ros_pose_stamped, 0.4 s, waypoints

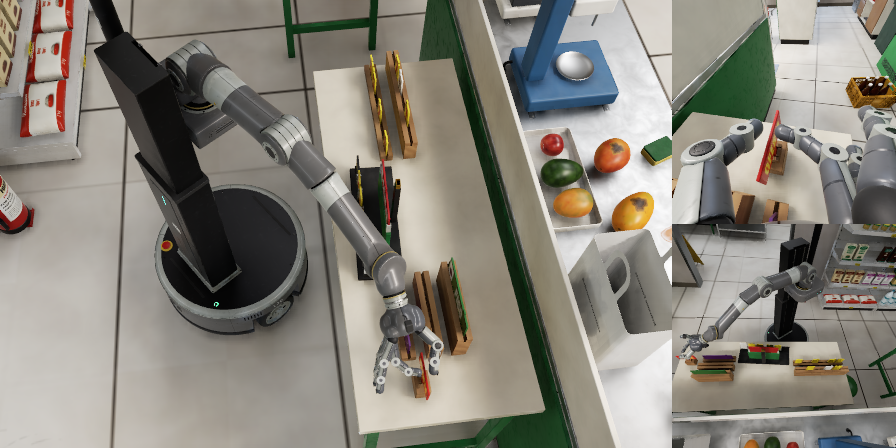R -2 -960 151, -32 -80 -51, -90 43 -10, 16, tips 0 -41 176, 30 103 172, 0 -2 169, -30 103 172. Base. Camera -464 -1206 1798, 31 37 -87, 75 -66 -1
pose: {position: {x: -0.0017, y: -0.9600, z: 0.1513}, orientation: {x: 0.444, y: -0.747, z: 0.300, w: 0.394}}
gripper: {position: 0.0156}
thumb: {thumb_x: 0.0000, thumb_y: -0.0407, thumb_z: 0.1760}
index: {index_x: 0.0303, index_y: 0.1030, index_z: 0.1720}
middle: {middle_x: 0.0000, middle_y: -0.0018, middle_z: 0.1691}
ring: {ring_x: -0.0303, ring_y: 0.1030, ring_z: 0.1720}
base: {forward: 0.0000, left: 0.0000, turn_left: 0.000}

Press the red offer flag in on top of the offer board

pose: {position: {x: 0.0024, y: -0.9609, z: 0.1117}, orientation: {x: 0.448, y: -0.744, z: 0.305, w: 0.390}}
gripper: {position: 0.0155}
thumb: {thumb_x: 0.0000, thumb_y: -0.0408, thumb_z: 0.1759}
index: {index_x: 0.0303, index_y: 0.1032, index_z: 0.1720}
middle: {middle_x: 0.0000, middle_y: -0.0019, middle_z: 0.1692}
ring: {ring_x: -0.0303, ring_y: 0.1032, ring_z: 0.1720}
